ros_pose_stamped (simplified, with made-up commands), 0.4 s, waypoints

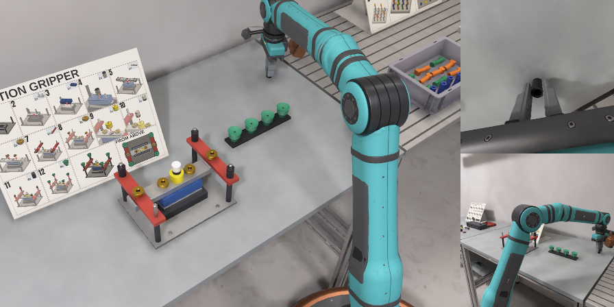R 812 -263 25, 0 0 -100, 90 -43 0, 18. Base. Camera -172 697 1031, 54 -45 -72, -60 -80 4
pose: {position: {x: 0.8119, y: -0.2625, z: 0.0249}, orientation: {x: 0.846, y: 0.533, z: -0.001, w: 0.001}}
gripper: {position: 0.0181}
base: {forward: 0.0000, left: 0.0000, turn_left: 0.000}

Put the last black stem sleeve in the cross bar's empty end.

pose: {position: {x: 0.7826, y: -0.2096, z: 0.0665}, orientation: {x: 0.845, y: 0.534, z: -0.002, w: 0.001}}
gripper: {position: 0.0131}
